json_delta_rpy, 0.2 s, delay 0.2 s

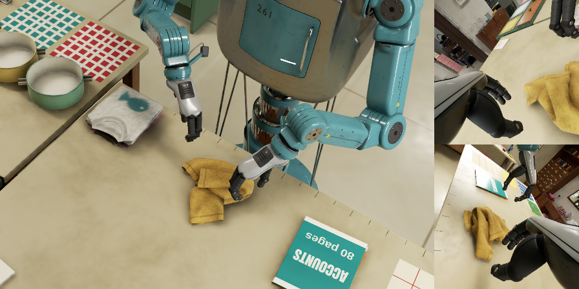R 382 -80 904, 0 0 -100, 59 80 0, 43, tips 15 18 124, 21 76 125, 4 76 125. L 456 142 912, 0 0 -100, -88 48 0, 47, tips 15 -16 124, 21 -77 125, 4 -78 125. Base. Camera 1328 477 2166, -57 -29 -77, -54 84 9

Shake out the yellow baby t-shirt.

{"right": {"position": {"x": -7.6, "y": 13.4, "z": -4.7}, "rotation": {"roll": -0.1, "pitch": 0.0, "yaw": 6.8}}, "left": {"position": {"x": 10.7, "y": -11.4, "z": -5.2}, "rotation": {"roll": 0.2, "pitch": 0.3, "yaw": -3.8}}}
